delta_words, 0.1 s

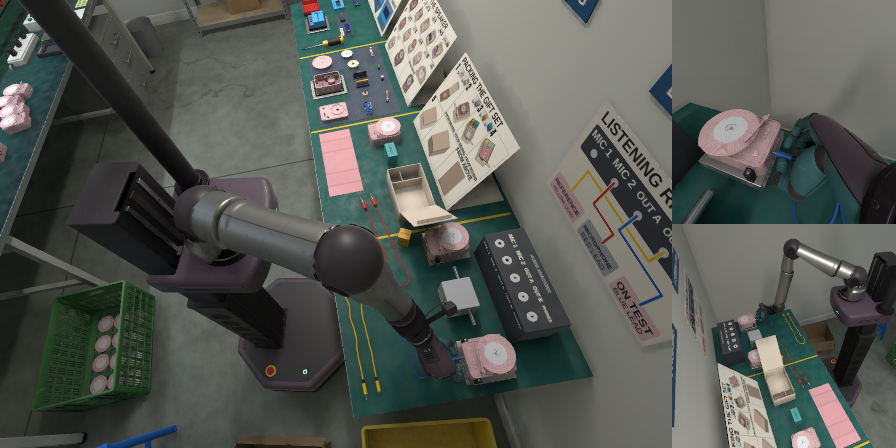R 200 947 121, 55 83 9, 17 0 -99, 7, tips 17 31 107, 18 63 108, 7 43 74, -10 41 65, -22 39 59. Base. Camera 997, -10 87 49, 99 11 0

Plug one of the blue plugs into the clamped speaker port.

R left 7 down 1 near 1t500500500i500500500m500500500r500499501l500500500
